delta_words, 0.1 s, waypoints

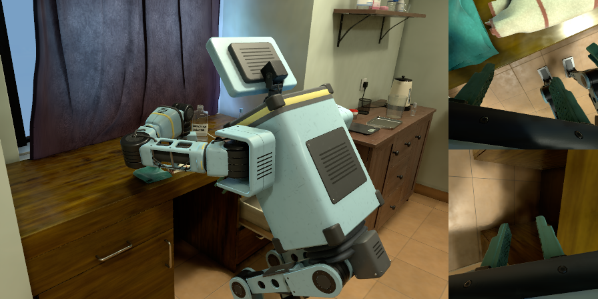R 11 711 1391, -52 82 24, -74 -58 35, 36. L -152 566 1335, 0 100 0, 99 0 16, 76. Base. Camera 1399, 1 36 93, 100 -4 0

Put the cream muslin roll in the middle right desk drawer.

R left 1 tipaway 0 L left 15 away 14 cw 17 B500500500
